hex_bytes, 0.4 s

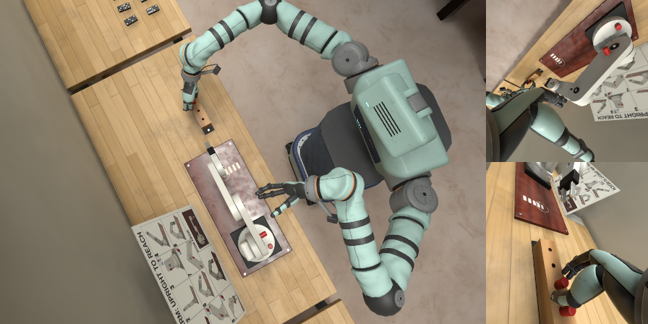R -178 1199 397, 0 100 0, -37 0 -93, 32, tips 13 17 104, 18 62 105, 4 62 105. L 65 899 20, -88 0 -47, 28 -81 -52, 81, tips 13 11 103, 18 -89 104, 3 -90 105. Base. Camera 2055, 0 99 14, 100 0 0

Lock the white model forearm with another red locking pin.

8038027FE8008008009808008008008008008008008008008698F87F58078045B6000800800800800800800800800800800800800
